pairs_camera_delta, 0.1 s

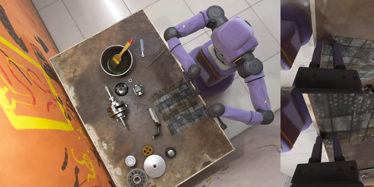R 270 -78 1203, 1 18 98, -89 46 -7, 22. L 371 109 1167, 1 18 98, -89 46 -8, 23. Camera 1185, -1 -18 -98

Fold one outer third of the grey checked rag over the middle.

R: position x=-2 y=+1 z=+0 rotation rx=+0.0 ry=+0.1 rz=-0.1 grip=-3 | L: position x=-2 y=+1 z=+2 rotation rx=+0.2 ry=+0.3 rz=-0.1 grip=-2
